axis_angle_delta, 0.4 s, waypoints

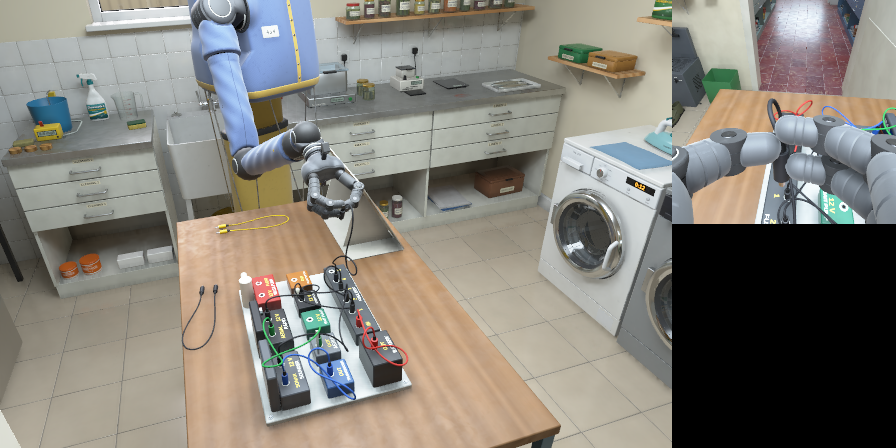R 1043 -462 316, 86 -26 -43, -32 -95 -5, 0, tips 0 -14 159, 15 3 160, -15 12 161. Base. Camera 1840 -1127 871, -68 55 -50, 64 77 -3

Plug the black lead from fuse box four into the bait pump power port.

position: 4.6 -7.2 -6.0; rotation: -0.33 -0.94 0.02 10.2; thumb: 0.0 1.3 -0.8; index: 0.0 -1.0 -0.7; middle: 0.0 -1.3 -0.7
base: 0.0 0.0 0.0
